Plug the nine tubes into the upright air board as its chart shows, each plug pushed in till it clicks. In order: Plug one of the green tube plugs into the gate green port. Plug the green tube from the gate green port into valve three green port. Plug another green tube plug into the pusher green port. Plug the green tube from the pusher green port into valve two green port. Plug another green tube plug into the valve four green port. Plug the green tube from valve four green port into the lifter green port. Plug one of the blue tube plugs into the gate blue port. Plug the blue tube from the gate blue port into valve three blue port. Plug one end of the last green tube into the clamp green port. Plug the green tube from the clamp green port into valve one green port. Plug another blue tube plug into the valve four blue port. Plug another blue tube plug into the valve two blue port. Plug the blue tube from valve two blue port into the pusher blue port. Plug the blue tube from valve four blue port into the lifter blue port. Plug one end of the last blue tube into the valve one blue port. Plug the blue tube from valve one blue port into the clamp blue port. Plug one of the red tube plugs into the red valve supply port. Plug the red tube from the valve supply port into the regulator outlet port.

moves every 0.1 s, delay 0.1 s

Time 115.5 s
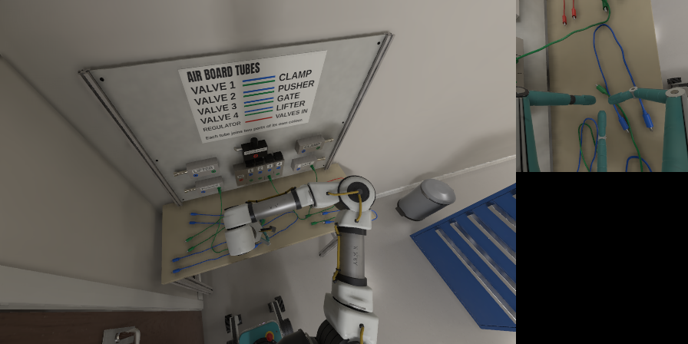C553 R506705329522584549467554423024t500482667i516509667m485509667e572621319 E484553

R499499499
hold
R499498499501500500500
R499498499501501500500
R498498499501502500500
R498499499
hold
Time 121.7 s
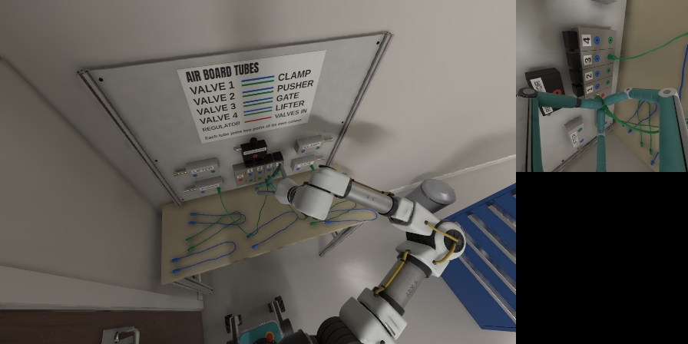C553 R509660356455562564473560424007t500493664i511504668m489504668e625632292 E484553

R498562508504492509500e523538481
R497561509503493509500e518530483
R495551514502494507500i492497496e508522492
R493539521501496505500i493498496
R491526529
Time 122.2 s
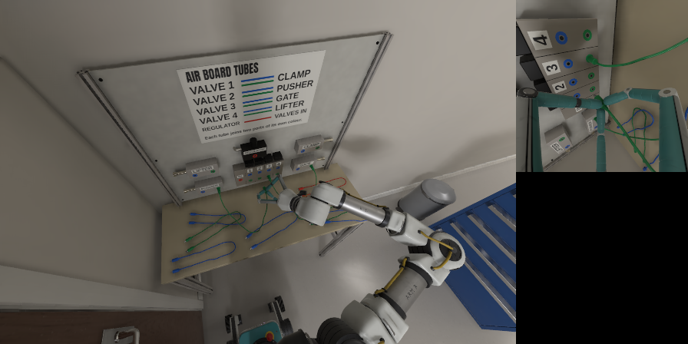C553 R507683362442553561474560424008t500493664i511504668m489504668e633646287 E484553

R489516532501499501500
R491508523t500502499
R495503512m507498496
hold
hold
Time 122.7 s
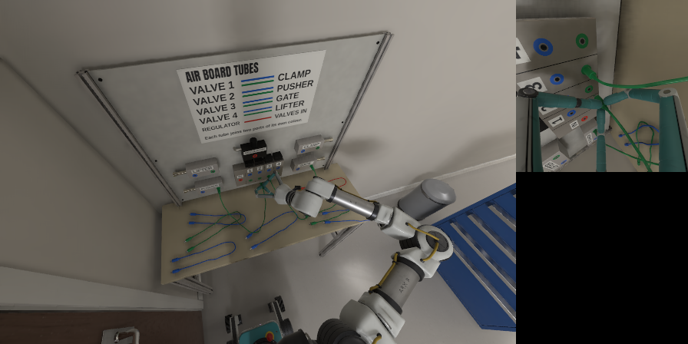C553 R504689371440552561474560424007t500494664i511504668m489504668e629648292 E484553

hold
R498499502500502500500i492498496
R497498505500504500500
R496498507500506500500
R496498508501507500500
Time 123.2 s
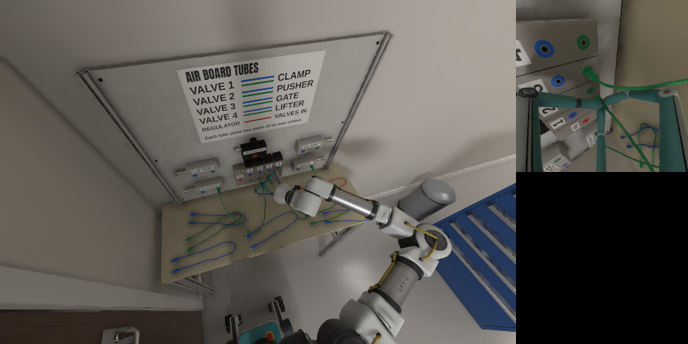C553 R504689373441552562472560425007t500494664i511504668m489504668e628647293 E484553

R497498507
R497498506
R498498505
R497499504
R497499502502502500500
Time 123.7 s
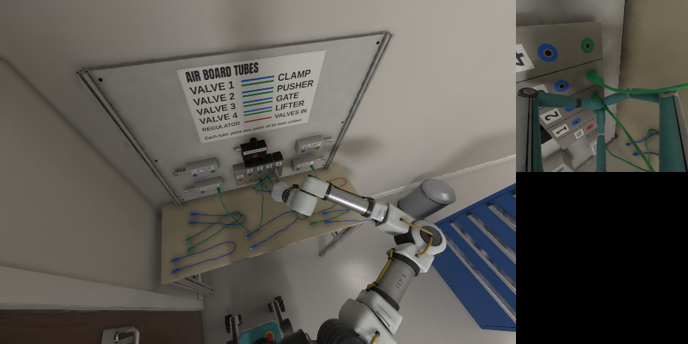C553 R503689376445551566468560427007t500494664i511504668m489504668e626647295 E484553

R498499502504503500500e497498502
R499499501504503501500i491497495m508497496
Rt500502499m509496495
R499498501i489496494m510495495
hold
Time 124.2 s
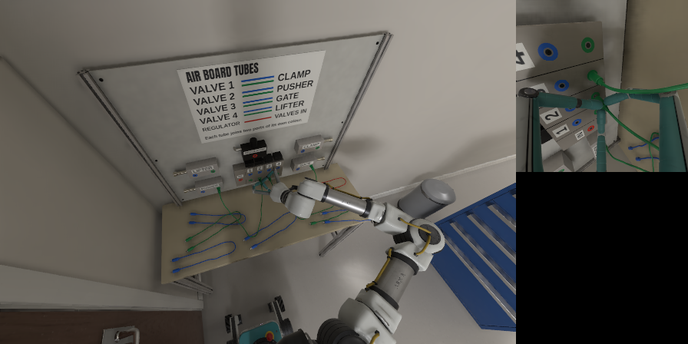C553 R503689377446548569466562430007t500494663i511504668m489505668e625646297 E484553

hold
hold
hold
R499499501504504500500
R499499502508507501500
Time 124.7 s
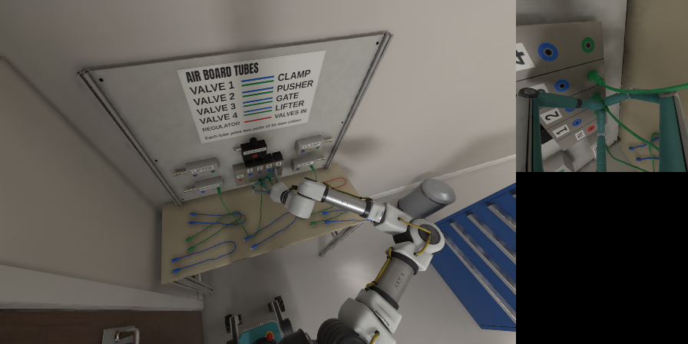C553 R503689377446548569465562430007t500495663i510504667m489505668e625646297 E484553

R499499502512510502500
R499498503514511503500
R499497503514511503500
R499497503513510503500m510496495
R499496503510508502500
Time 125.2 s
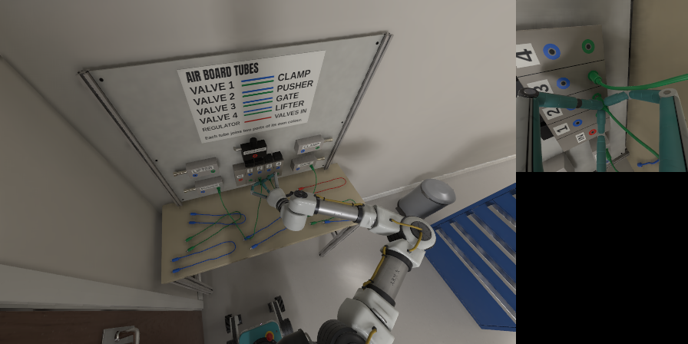C553 R503688379455535582455571446007t500495663i510505667m489505668e622649300 E484553

hold
hold
hold
hold
R499499499500500500500
hold
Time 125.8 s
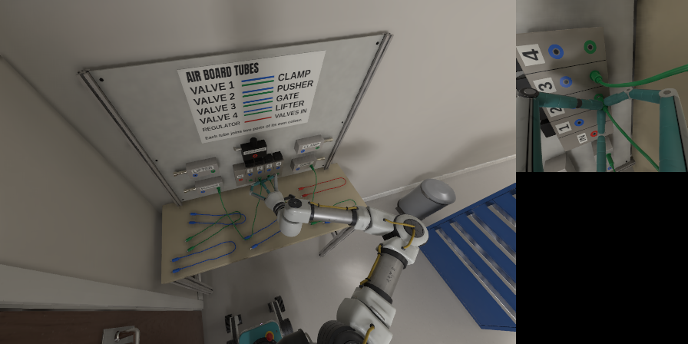C553 R503688379459528587452574453007t500495663i510505667m489505667e620651302 E484553

hold
hold
Rm511496495
R499499499
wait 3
R500497500i492497496m508497497
R500497502501500500500t500501500i497499499m503499499
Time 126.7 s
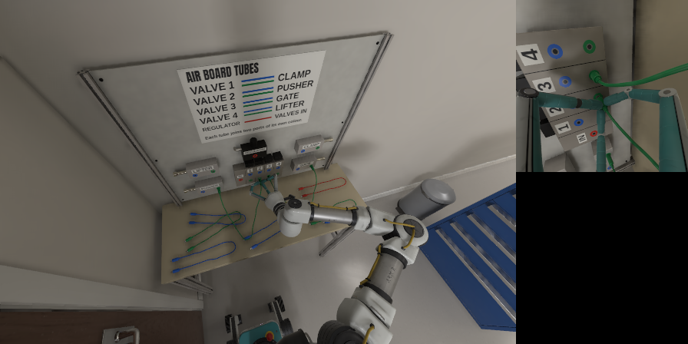C553 R503688379459529586452574453007t500495663i510504667m489505668e620652302 E484553

R501497501502499500500t500499500i501500500m499500500
R501498500502498501500t500498500i501500500m499501500
R500500497502498501500t500497500i502501500m498501500
R500501493502497501500t500497500i502502500m498501500
R500502491502497500500t500494501i504503500m496503500
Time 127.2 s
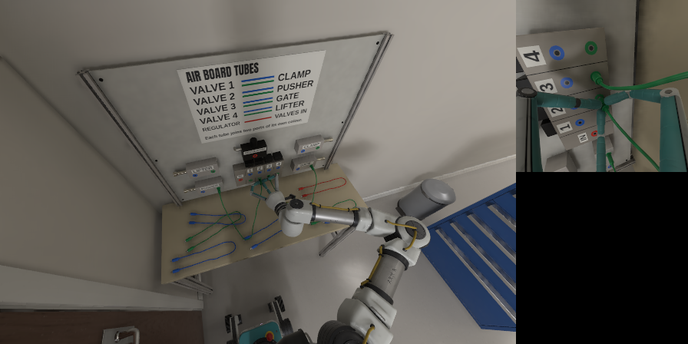C553 R504688379457526586452574453011t500492663i512505668m487506668e621652301 E484553

R500501491502497500500t500493503m498503500
R500501493t500494503i502502500m499502500
Rt500496503i500501500
hold
Rm501500500
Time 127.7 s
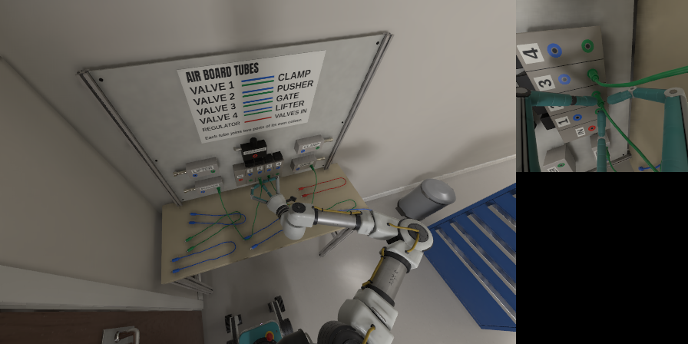C553 R504688376454525585453575453022t500484667i515508668m484509668e623653299 E484553

hold
Rt500499500
R498498499t500505501i495498500m505497500
R497497498501501500500t500505500
Rt500505500m505497500
R497498498t500505500i496497500m505497500
Rt500505500i496497500m505497500
Rt500505500i496497500m505497500
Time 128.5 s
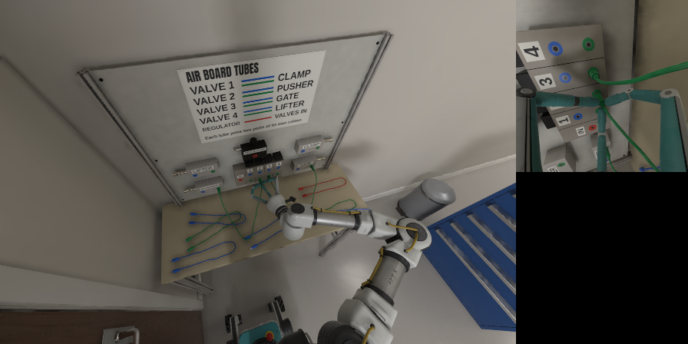C553 R503688376455524586453575454009t500489668i510506668m491505668e623654299 E484553

R499498501t500503498i497498498m503498498
R500497503t500505497i494497496m506497496
R500496506i493496496
R500496507m506496496
R500497509
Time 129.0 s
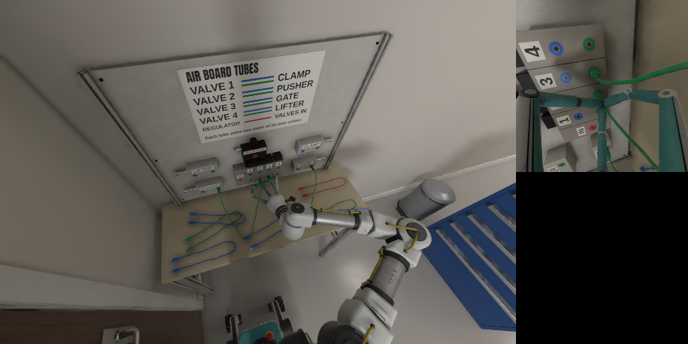C553 R503688377455524586453575454005t500493667i509505667m493504667e623654300 E484553

R498498510
R498498510
R497498511
R497499510
hold
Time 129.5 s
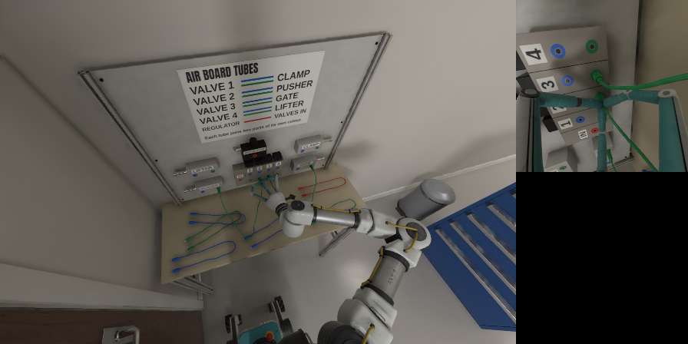C553 R503687379455524586453575454004t500493666i508505666m493504666e622654300 E484553

Rt500505498i492495498m508495498
R497499507500500500500
Rt500506497i491495497m509494497
Rt500507497i490494496m510494496
hold
R497499509t500504498i493496498m507496498
R497500511t500498500i498499500m501499500
R498500509500500499500t500495502i502501502m497501502
R498500506t500494503m496501503
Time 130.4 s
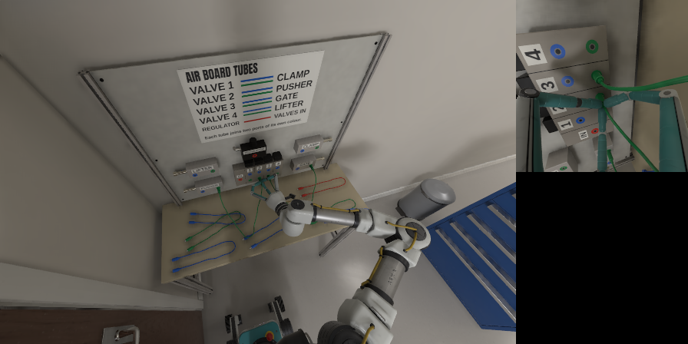C553 R503687380454524586453575454004t500493665i509506665m493505665e622654301 E484553

R499499503t500493503i503501504m495502504
R500499499t500497501i504501505m495502505e503497497
R502499493t500499500i504501506m495502506
R503498484500499499500t500501499i501500502m499500501
R506495477499499497500i499500499m501499499
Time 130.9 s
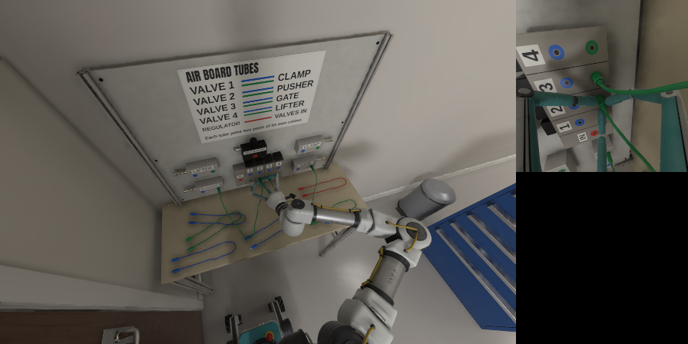C553 R503687379455525586453575454016t500486668i512507669m487507669e623653299 E484553

R506494477497498493500t500501500m502499498
R505491478495498488500
R504488479494497483500
R504487479493496480500e501477496
R503486479493495478500
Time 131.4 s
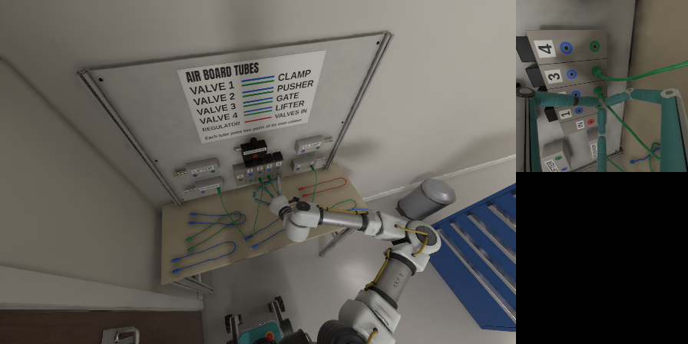C553 R506686370456533584463578450013t500487668i511507668m489506668e625649296 E484553

R503486479494495477500
R503487478496496477500
R503488479497496477500
R503488478499496477500
R500489478499495477500
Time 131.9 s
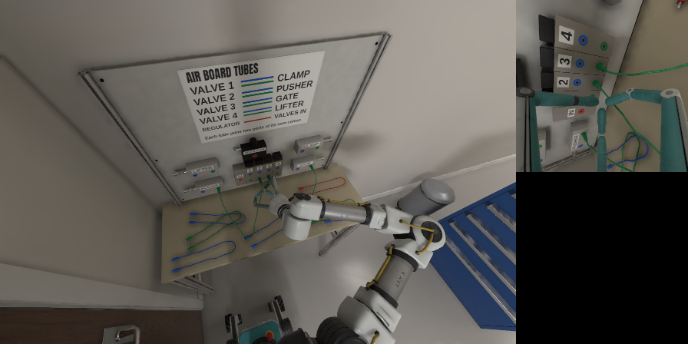C553 R508683363465551578492582443013t500487668i511507668m489506668e622641298 E484553

R494491479499494478500
R482497481496492482500e476478514
R469502482492489485500e470480518
R457507482488487488500e466483521
R449510482486486490500e459487524
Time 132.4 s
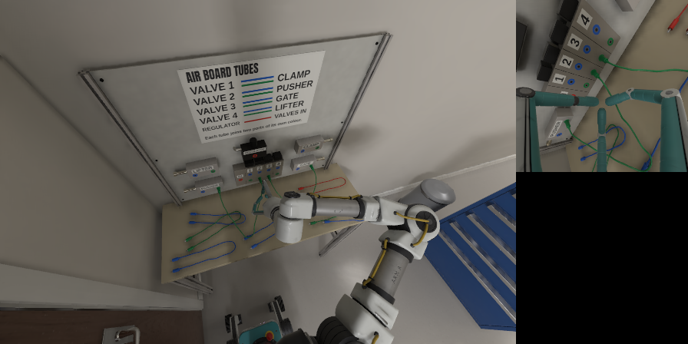C553 R505681354473563573521578441013t500487668i511507668m489506668e613631304 E484553

R446512479485485491500e456490524
R445512476485484490500
R446512474486484490500
R446511473486484489500
R446512474487484489500
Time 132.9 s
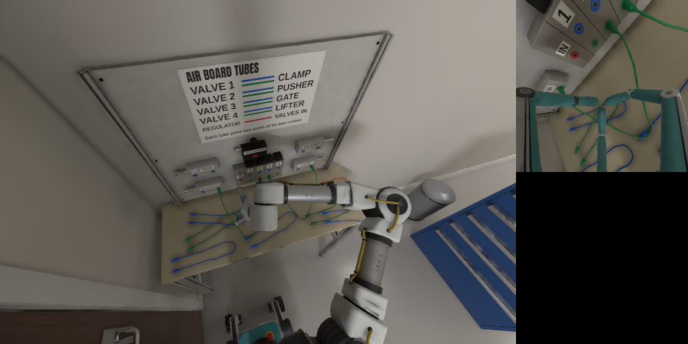C553 R484687344471580552545560433013t500487668i511507668m489506668e593625313 E484553

R445512476487484488500e441499518
R445513479488484487500
R444513482489484486500
R442513486489484486500
R441514491490484486500
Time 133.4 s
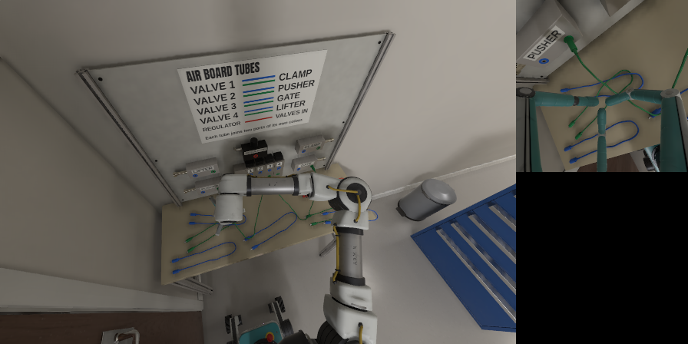C553 R463692332478593531568537437013t500487668i511507668m489506668e567623320 E484553

R442517496491484486500
R444519502493485487500
R451525511495488489500
R461528518496492492500
R476523516498495495500
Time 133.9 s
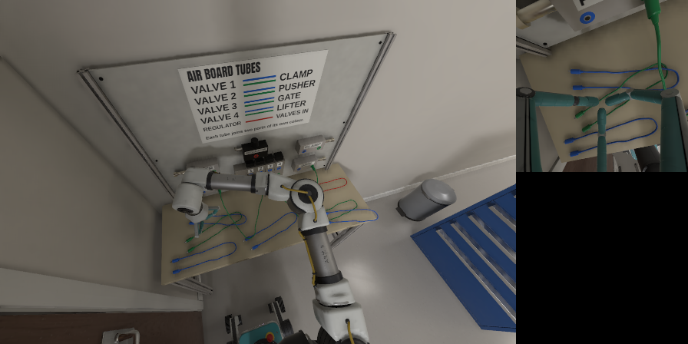C553 R442700331492599515586514451013t500487668i511507668m489506668e536629320 E484553

R488513509
hold
hold
hold
hold
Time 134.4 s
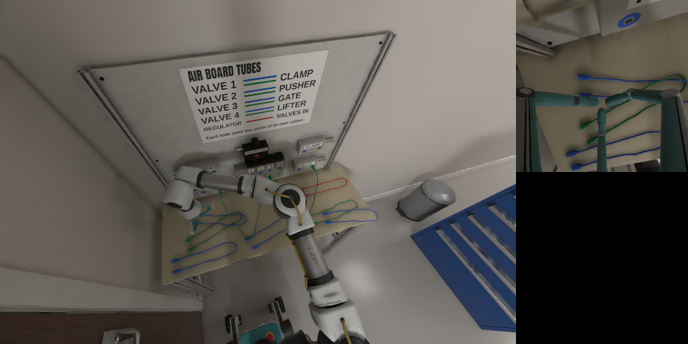C553 R436706335496599513588509454013t500487668i511507668m489506668e528633319 E484553

R500499499
hold
R501499499
hold
R500499499
hold
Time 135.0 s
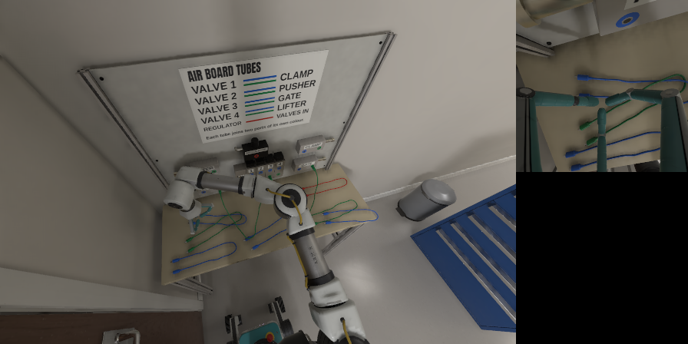C553 R436706335496599513588510454013t500487668i511507668m489506668e528633319 E484553

hold
R500510497t500501500i499499500m501500500
R500521495500501500500
R500529496
R500529498
R499524499
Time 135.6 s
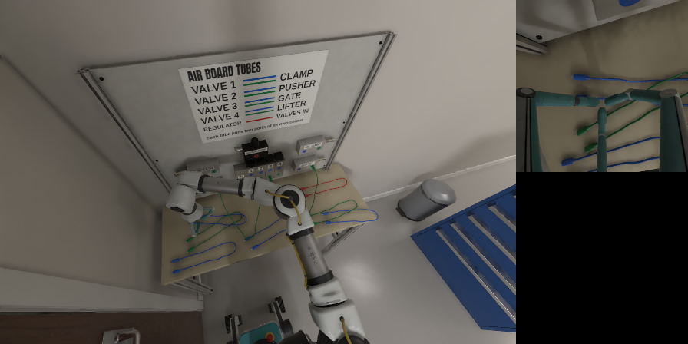C553 R436713334496599513588509454011t500488668i510506668m489506667e528636319 E484553

R499520499
R499515500
R499512500501500500500
hold
R498503499
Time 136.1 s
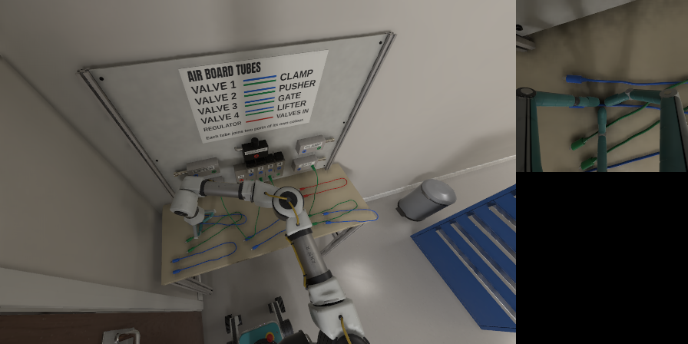C553 R436721335496599513588510454011t500488668i510506668m490506667e528640320 E484553

R493500497
R486500495m500499500e486499494
R479500492e479501492
R474499489m499499501
R470500488
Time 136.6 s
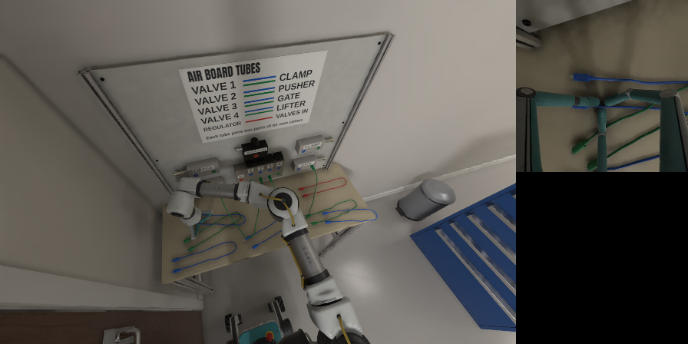C553 R432722334496599514588510454010t500488668i510506668m490506667e524641320 E484553

R468499488
R467499487m499500501
R467499487
R467500487
R469500488
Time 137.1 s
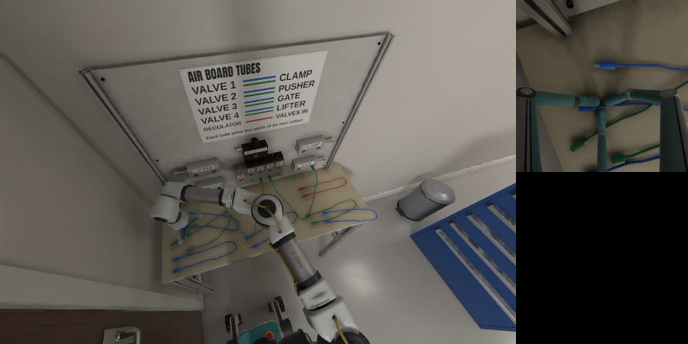C553 R419722330496599513588509454010t500488668i510506668m490505667e512642315 E484553

R478500491
R488500494
hold
Rm498501502
hold
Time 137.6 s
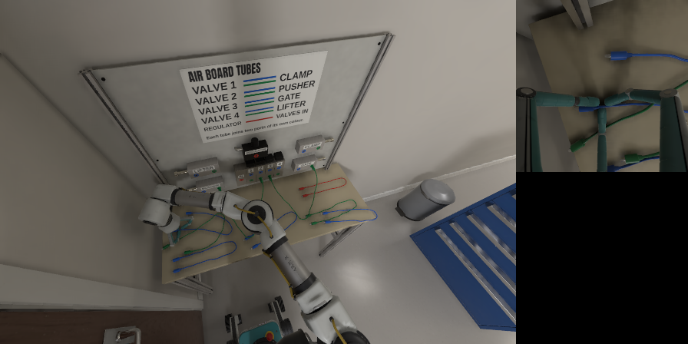C553 R412722327496599513588510454010t500488668i510506668m491505667e504644310 E484553

hold
hold
hold
Rm497501502
R502500501
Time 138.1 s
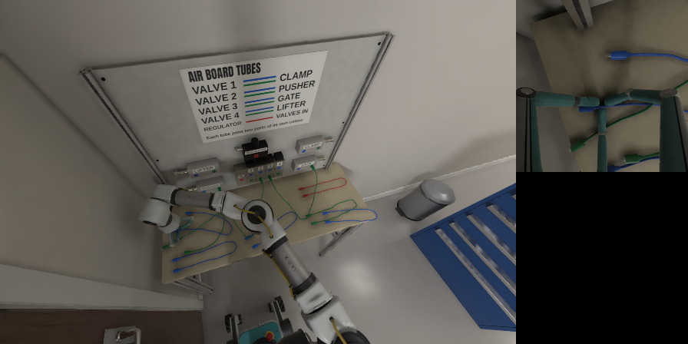C553 R412722327496599513588510454010t500488668i510506668m491506667e504644310 E484553

R507500503
R514500506
R519500509
R523500510
R524500511
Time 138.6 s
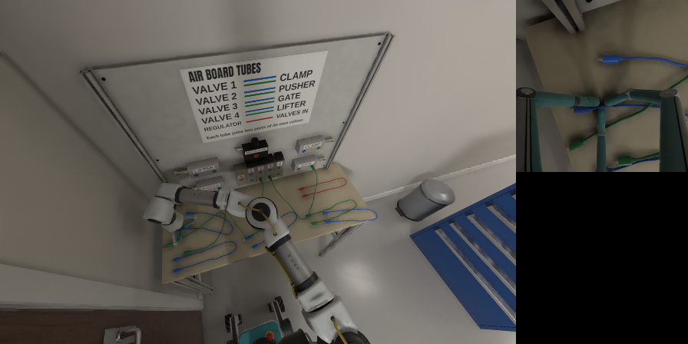C553 R416722329496599514588510454011t500488668i510506668m489505667e507643312 E484553

R522500509
Rm500502502
R508500503
hold
R501501500m500502502
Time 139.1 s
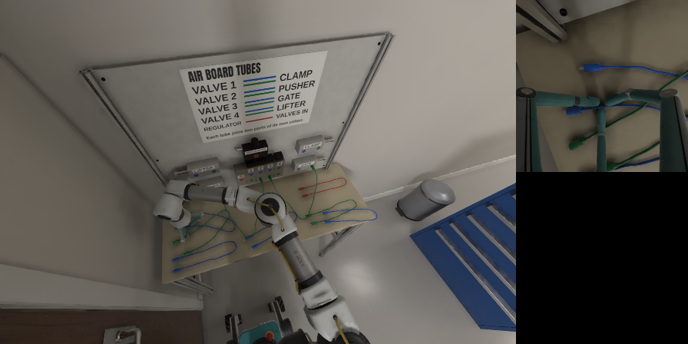C553 R422722332496599514588510454011t500488668i510506668m489506668e514642316 E484553

Rm501502501
hold
hold
hold
R501499499
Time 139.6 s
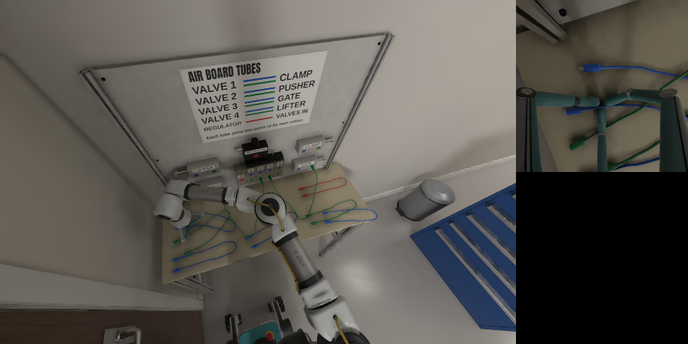C553 R422722332496599514588510454011t500488668i510506668m490506668e514642316 E484553

R501489498t500494500i505503500m494505501
R502479496500499501500m493505501
R501473493501496503500t500495500m494503500
R501474490501492505500i502501500m499500499
R500480488502487507500m501498499
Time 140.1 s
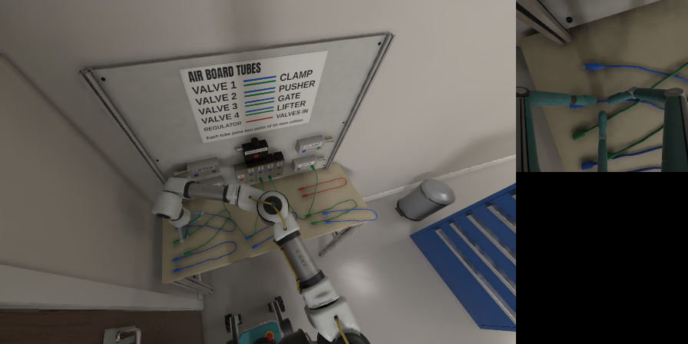C553 R423716331494599514589512456024t500482668i515509668m483511669e516640316 E484553

R500486486502484510500
R500489485502482512500
R500490484501481513500
R500491485500480513500
R499492485500479513500
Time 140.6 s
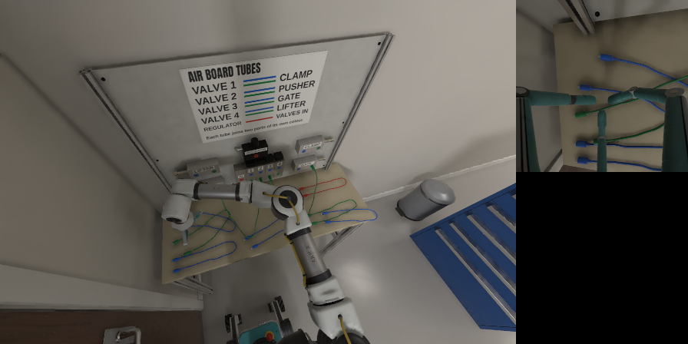C553 R422710325476596513594526478023t500482668i516509668m484509668e527638320 E484553

R499493486499479513500
R499493486499480513500
R499493486498480513500
R499492486497480512500
R498493486496480512500
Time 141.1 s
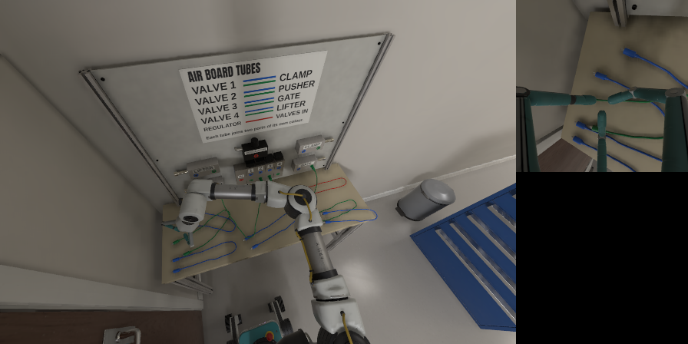C553 R420707319457590502590543504023t500482668i516509668m484509668e539645325 E484553

R498493487495481511500
R498495491497486509500
R499497495498492505500
hold
hold
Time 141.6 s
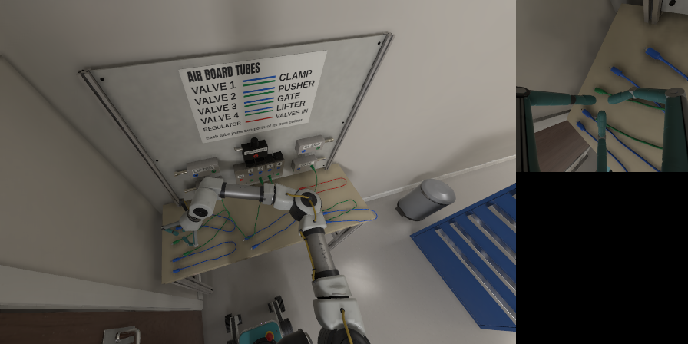C553 R419705314447584487582554520023t500482668i516509668m484509668e545654326 E484553

hold
hold
R492512496500499500500
R484524494500498500500
R479532492500497499500e480516497
R478532493500497500500e479516497
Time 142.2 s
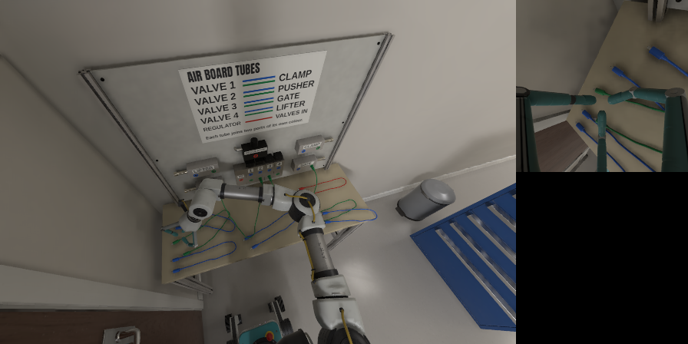C553 R417708314447584486581555521023t500482668i516509668m484509668e543656326 E484553

R482525494500497500500
R487520495
R490514496
R492510496
R495506497
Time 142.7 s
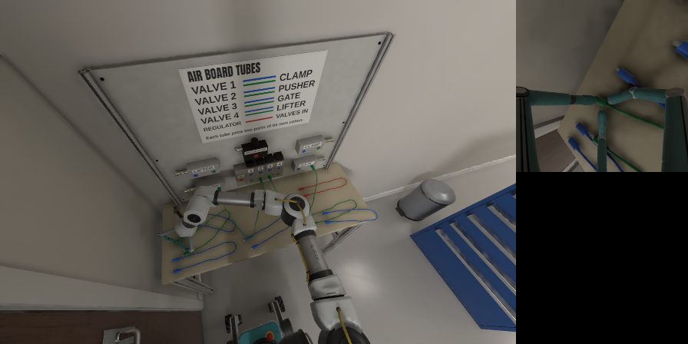C553 R410718311448584484581554524023t500482668i516509668m484509668e537661324 E484553

hold
hold
Rt500503500i498500501m502499501
R499502499t500505500i496498501m504498501
Rt500505500
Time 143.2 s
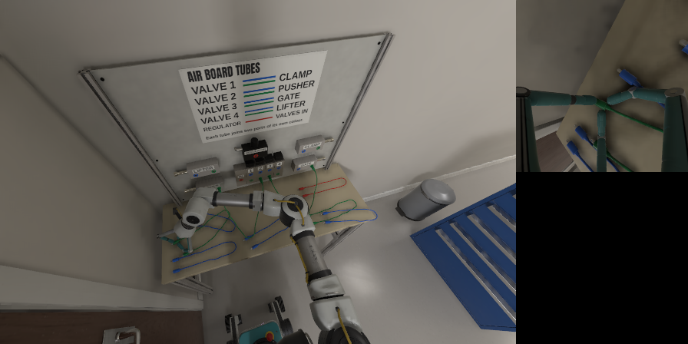C553 R409720311448584484580554524020t500484668i515508667m486507667e536662325 E484553

Rt500505500i496498501m505498500
Rt500501500i495498500m501500500
Rt500501499i499500499m501500499
Rt500504497i496498497m505498497
R500502498t500505497i496499497m506497497
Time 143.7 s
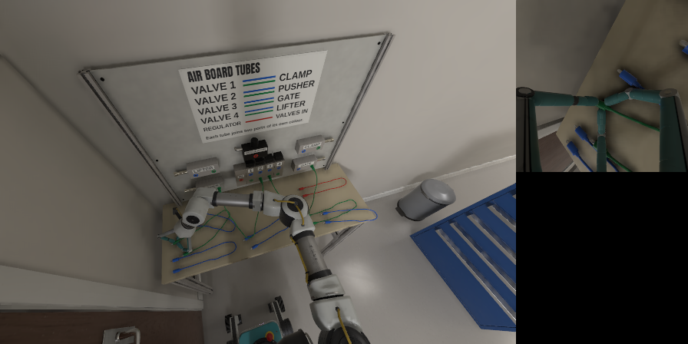C553 R409720311448584484580555524013t500487668i511505667m488506668e536662324 E484553

hold
Ri495499498m506497497
Ri494498497m507497496
Ri493498497m508496496
Rt500503500i492498496m509496495
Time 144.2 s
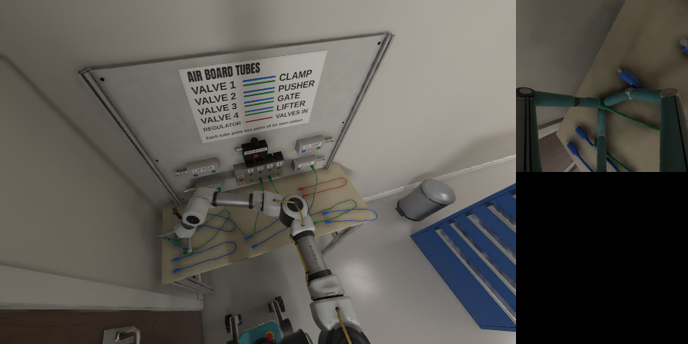C553 R409720311448584484580555524011t500490665i511505667m489506667e536662324 E484553

hold
Rt500504499i490497495m510495494
hold
Rm511495493
hold
hold
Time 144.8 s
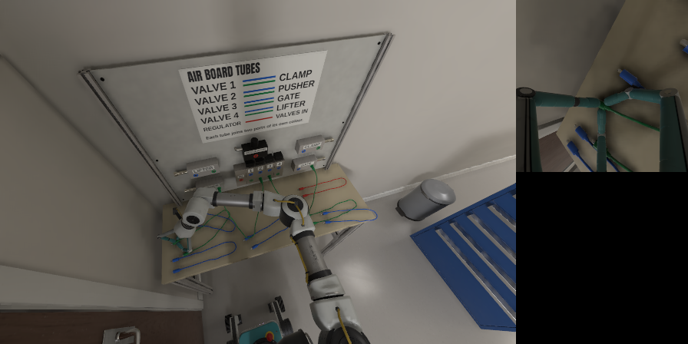C553 R409720311448584484580555524011t500490665i511505667m489506667e536662325 E484553

R500496499
R500490499i489498494
R500482499
R502474498500502500500t500502500m512495493
R506468498498505499500
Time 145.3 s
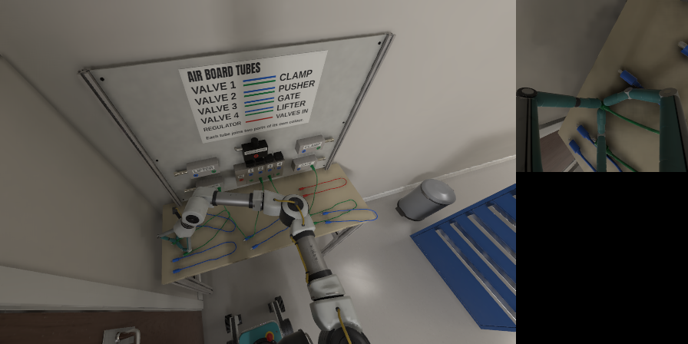C553 R409718311448584484580554524009t500492665i511504666m489505667e536661324 E484553

R512465497496509499500t500501501i489499495
R519464497494513498500
R525463496492517498500i488500494m512496493
R529463495490520498500
R531462495489521499500
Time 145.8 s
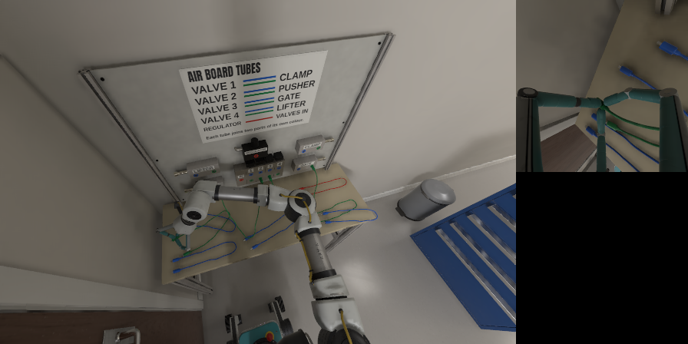C553 R415704311447584487584554509009t500492666i510504666m489505667e542653325 E484553

R531463495489521500500i489500495
R532463495490521500500
R531463495490521501500
R531463495490521502500t500500499
R531463495490522503500t500499500m512496492
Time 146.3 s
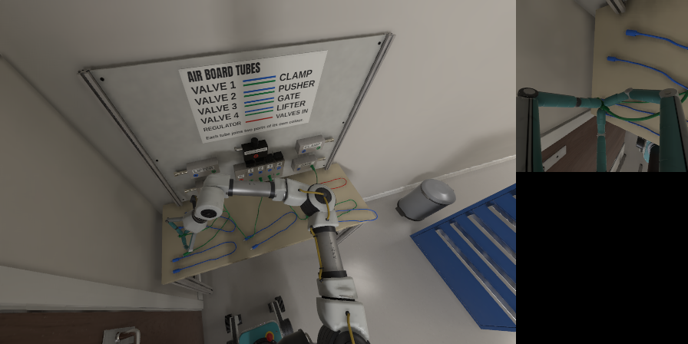C553 R428689310444582491581553476008t500492666i510505666m489505667e556644326 E484553

R532464495490521503500
R536467497490521504500t500500501e544483491
R540472500491520504500
R548479506492519505500m512497493
R554485511493518505500
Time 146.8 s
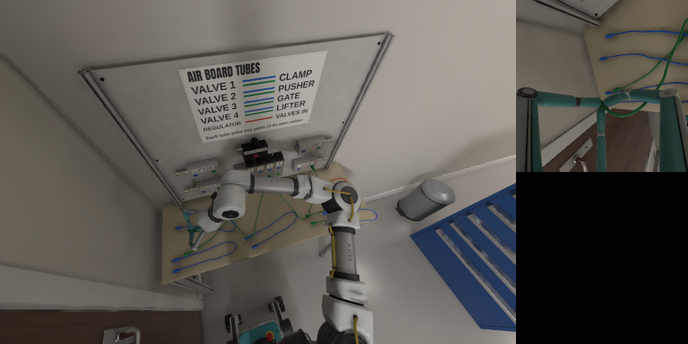C553 R441675310437578498566552446009t500491666i510505666m489505667e573636323 E484553

R560490515493517505500
R563493517494517505500m513497493
R564494517494517506500
R564495517495516506500e571516462
R563495517495516506500m513498493
